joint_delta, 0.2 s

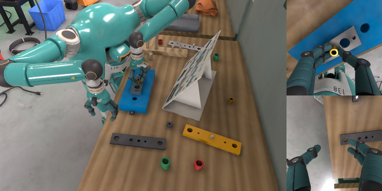R joints 92 91 -59 119 103 -93 16, 419 -308 133, 0 0 -100, 82 58 0, 69, tips 0 -44 146, 12 43 146, -12 42 146. L joints 134 38 -96 121 -72 66 14, 317 -18 85, -1 2 -100, 0 -100 -2, 14, tips 0 18 145, 12 -14 147, -12 -13 147. Torso joints 430. Base. Camera 929 -547 784, -52 48 -71, 69 73 -1

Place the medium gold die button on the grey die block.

R498499499500499502500501t500500500i500500500m500500500 L519514505500526508489504t500502500i500497500m500497500 T501 B500500500
